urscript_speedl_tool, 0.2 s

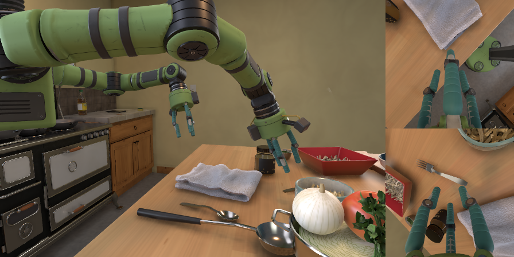R 255 195 656, 41 91 5, -44 24 -87, 42. L -20 143 852, 19 89 -41, -61 -23 -76, 48. Camera 271, 0 15 99, 100 0 0

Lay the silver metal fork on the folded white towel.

speedl(in_tool([0.076, -0.023, 0.089, 0.27, 0.23, -0.50]), a=5) # right
rq_move(149) # right
speedl(in_tool([-0.035, 0.005, -0.078, 0.13, -0.19, -0.01]), a=5) # left
rq_move(127) # left
